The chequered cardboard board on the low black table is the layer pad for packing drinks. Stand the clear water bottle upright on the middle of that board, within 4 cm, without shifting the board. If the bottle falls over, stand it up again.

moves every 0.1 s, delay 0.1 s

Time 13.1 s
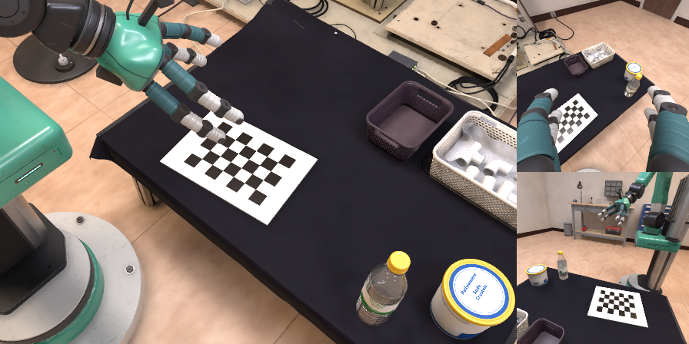C554 R490610361575564515522497402126t518426647i518574647m482574647r482426647e393512350

hold
R503503498
R507507496500501500500
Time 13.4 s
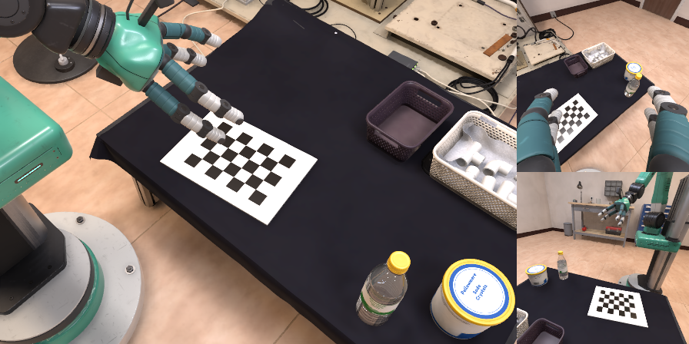C554 R490610361576564515522497402126t518426647i518574647m482574647r482426647e394512350

R514514491500503499500
R521521487501505498500t500501500i500499500m500499500r500501500
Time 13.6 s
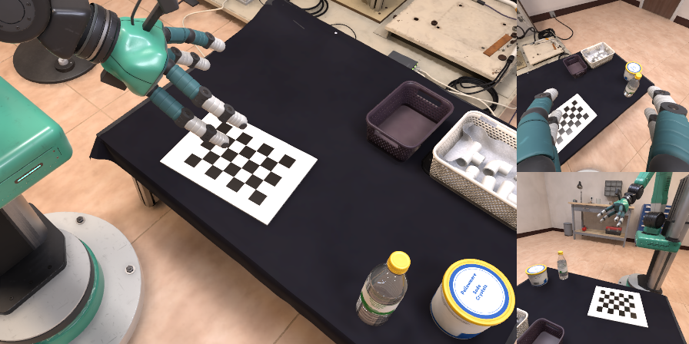C554 R492612360576564514521497402126t518426647i518574647m482574647r482426647e398513350

R529529482501506498500t500505500i500495500m500495500r500505500
R534534479501507498500
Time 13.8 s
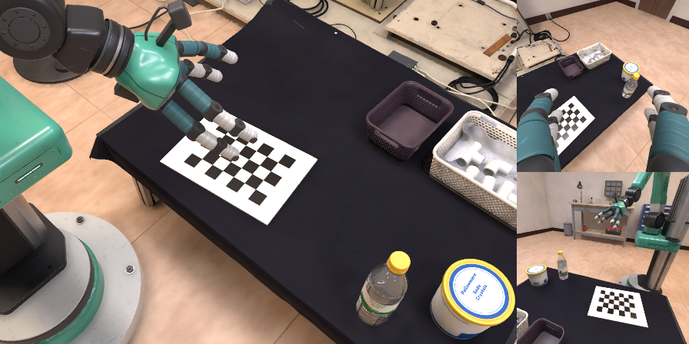C554 R498617357577563512517498401126t518428647i518572647m482571647r482428647e408515350

R536536477500507498500t500504500i500496500m500496500r500504500
R536537476500508498500t500503500i500496500m500496500r500504500
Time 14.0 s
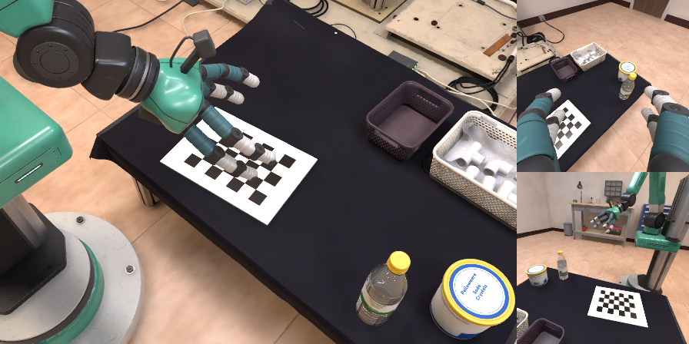C554 R503623353578562509513498401122t518431647i518569647m482569647r482431647e414517349

R536537476500508498500t500503500
R537537476501508497500t500499500i500499500m500499500r500501500
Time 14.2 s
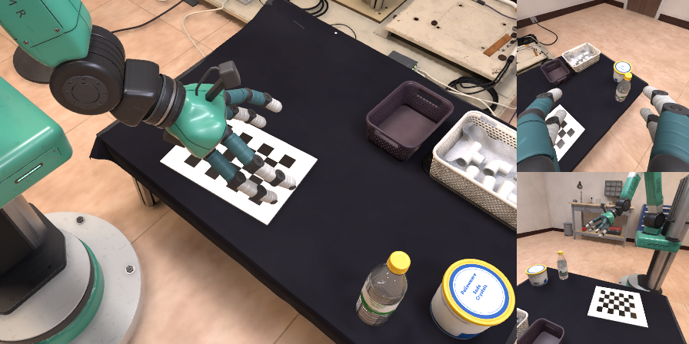C554 R510630348579561505508498400117t518433647i518566647m482566647r482434647e426522348

R537537477501508497500t500506502i500490502m500490502r500510502
R537538477501508497500t500501500i500501500m500501500r500499500
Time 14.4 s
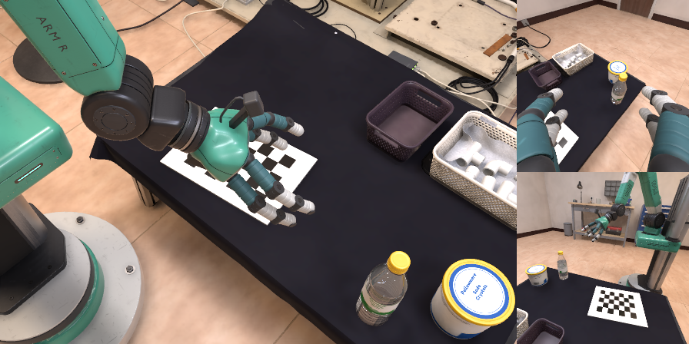C554 R517637344580559502503498400116t518433647i518565647m482565647r482435647e436528346

R536537477500508498500t500506501i500492501m500492501r500508501
R535535478500507498500t500498499i500503499m500503499r500497499
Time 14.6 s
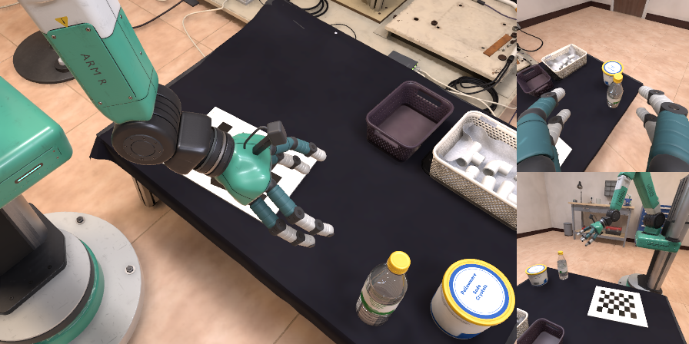C554 R526646338581558496496499400109t518437648i518562648m482562648r482438648e449539343

R532532480500507498500t500503500i500494500m500494500r500506500
R527527483501506498500t500497499i500505499m500505499r500495499
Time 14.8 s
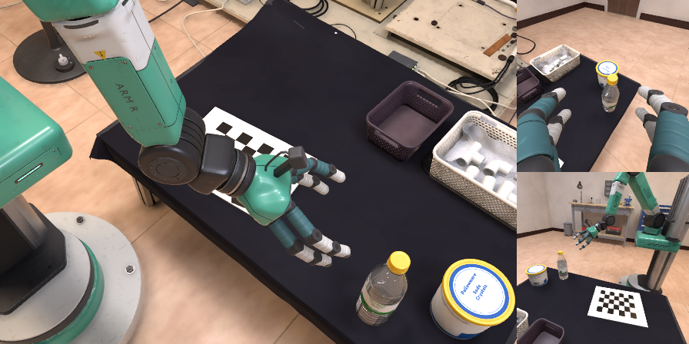C554 R531651335582557494493499400108t518437648i518561648m482561648r482439648e453542342

R520519488501504498500t500498499i500505499m500505499r500495499
R514513491500503499500
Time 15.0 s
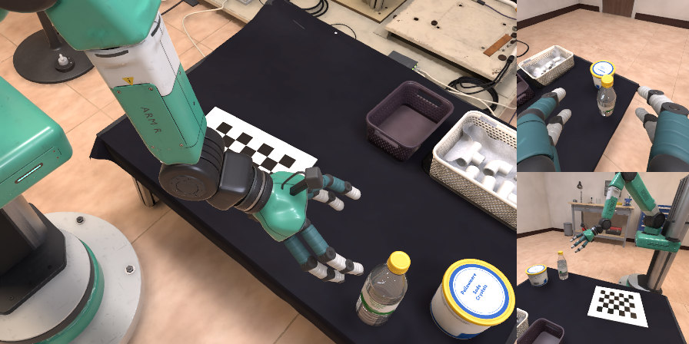C554 R536656331582557491489500401108t518437647i518561648m482561648r482439648e458548341

R508508495
hold
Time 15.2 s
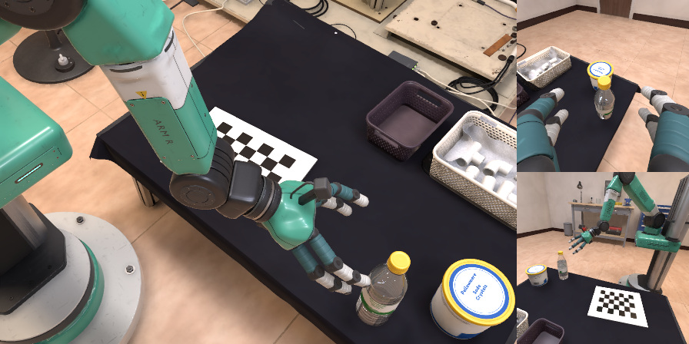C554 R539659330582556489487500401113t518435647i518565647m482565647r482435647e461552340

hold
hold
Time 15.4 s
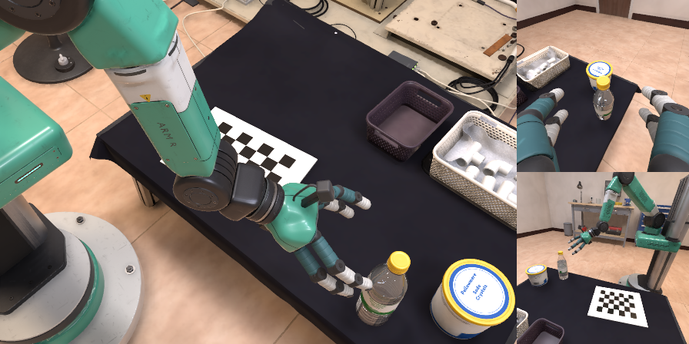C554 R539659329582556489487500401114t518435647i518565647m482565647r482435647e462553340

R503506500
R507513500t500505500i500496500m500496500r500504500
R512525499
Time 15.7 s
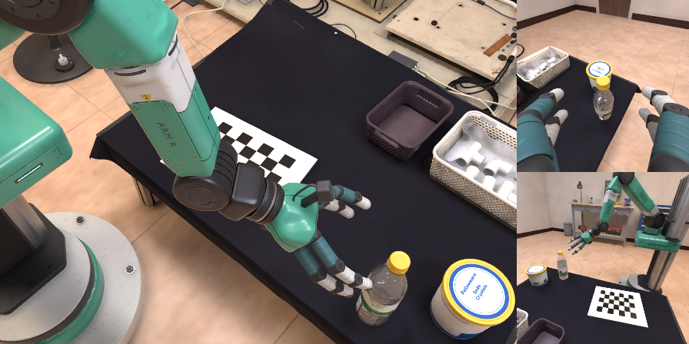C554 R539659329582556489487500401114t518435647i518565647m482565647r482435647e462553340

R516534498t500505500i500496500m500496500r500504500
R518542497i500496500m500496500r500504500
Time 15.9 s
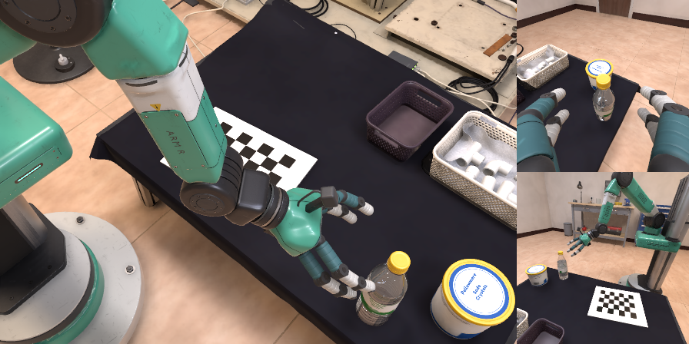C554 R542665329582556489487500401106t518440647i518561647m482561647r482439647e467561339

R520543497i500496500m500496500r500504500
R521541498t500502500i500496500m500496500r500504500
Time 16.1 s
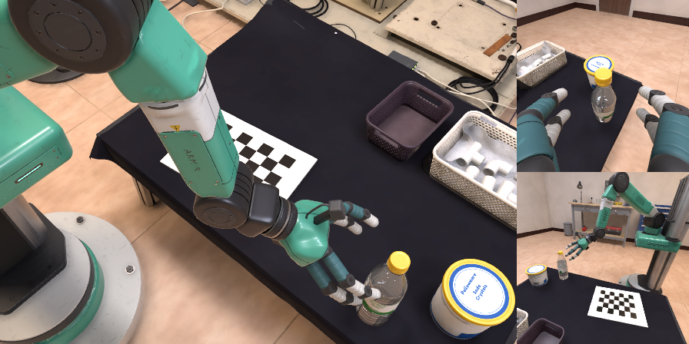C554 R546674329582556489487500401102t518441647i518559647m482559647r482441647e471569338

R521536498t500502500i500496500m500496500r500504500
R519528498t500503500i500496500m500496500r500504500
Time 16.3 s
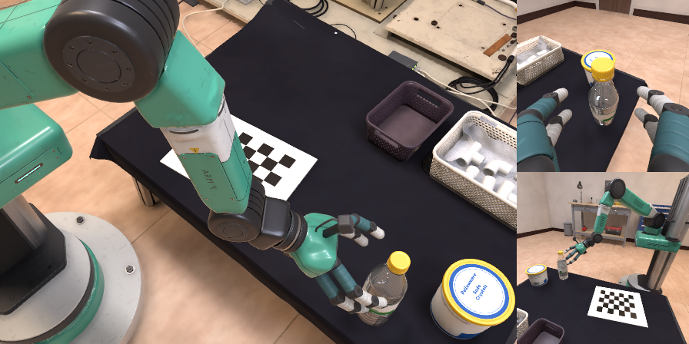C554 R550682328582556489487500401098t518442647i518557647m482557647r482443647e474577338

R517521498t500509500i500490500m500490500r500510500
R514514498t500510500i500489500m500489500r500511500
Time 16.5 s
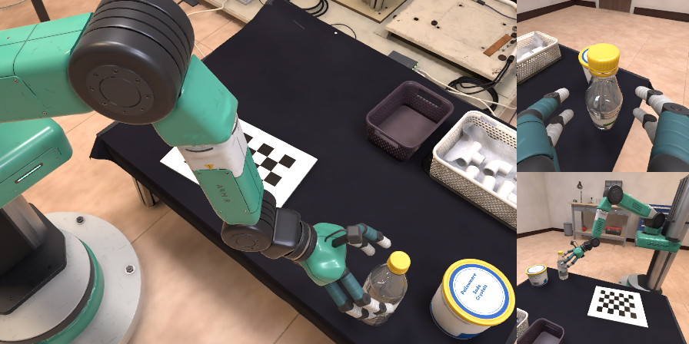C554 R554687328582556489487500401094t518444647i518554647m482554647r482446647e476582338

R510509499t500509500i500489500m500489500r500511500
R505504499t500506500i500489500m500489500r500512500
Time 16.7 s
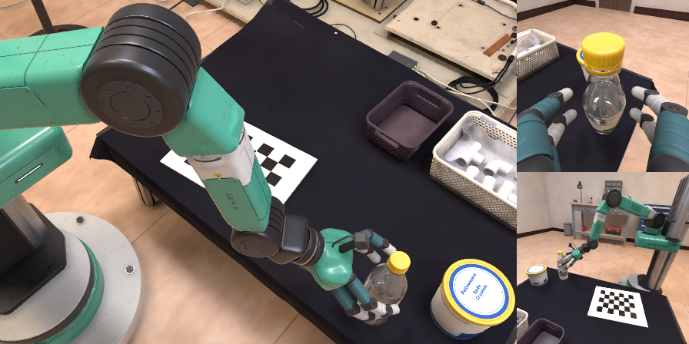C554 R556689327582556489487500401081t518451647i518548647m482548647r482452647e476584338

Rt500505500i500488500m500488500r500512500
Rt500506500i500488500m500488500r500512500
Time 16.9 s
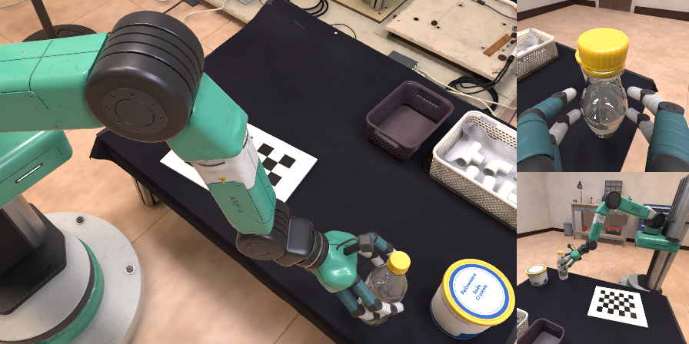C554 R557690327582556489487500401068t518456647i518540647m482540647r482460647e476585338

Rt500507500i500495500m500500499r500505500
Rt500512500i500500499m500502500r500500499
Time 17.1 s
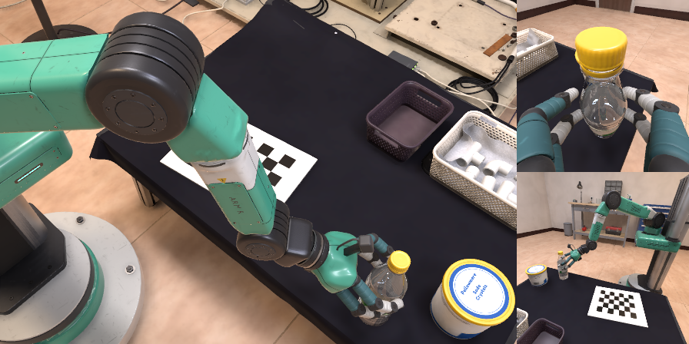C554 R557690327582556489487500401059t518459647i518534647m482537647r482463647e476585338

Rt500502500i500495499m500495499r500505499
Rt500506499i500483497m500482497r500517497
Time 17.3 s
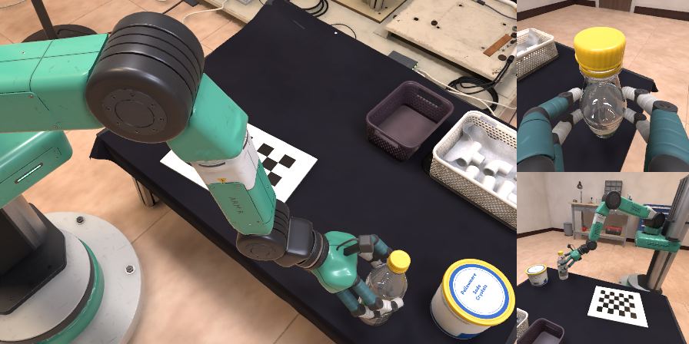C554 R557690327582556489487500401055t518464647i518535647m482538647r482463647e476585338

Rt500514496i500470491m500469492r500529492
Rt500521494i500466488m500466489r500536488
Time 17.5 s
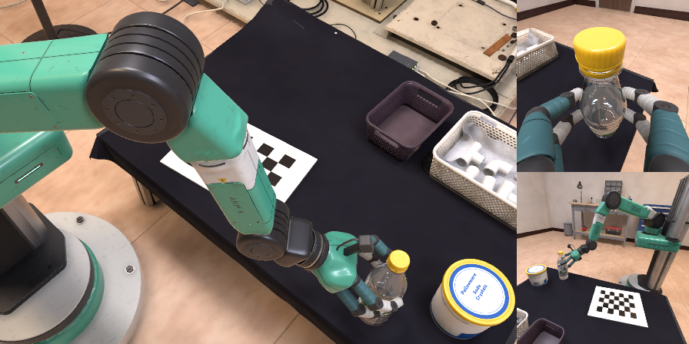C554 R557690327582556489487500401051t518465647i518532646m482535646r482463647e476585338

Ri500469489m500468490
Ri500471490
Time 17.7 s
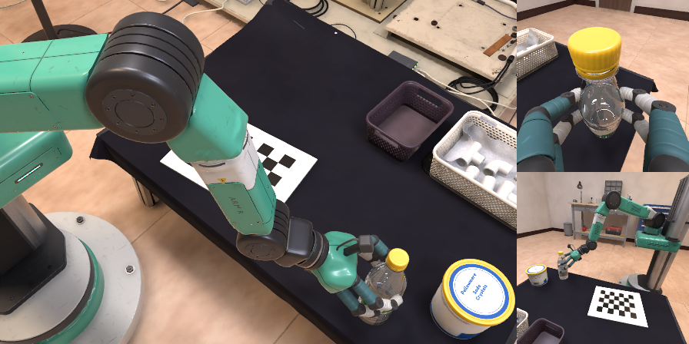C554 R557690327582556489487500401048t518466646i518530646m482533646r482464646e476585338

Rr500535489
R500498500
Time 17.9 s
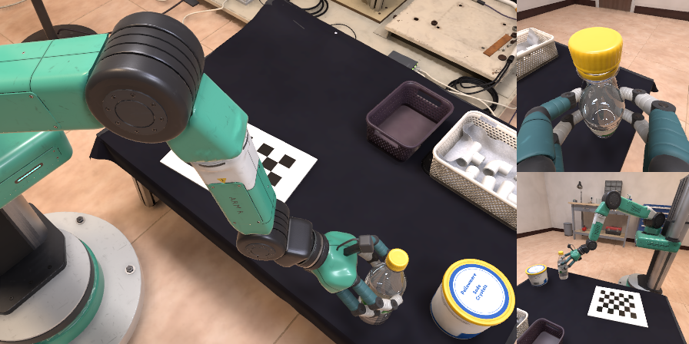C554 R557690327582556489487500401047t518466646i518530646m482533646r482465646e476585338

R500493500i500470490
R500486501
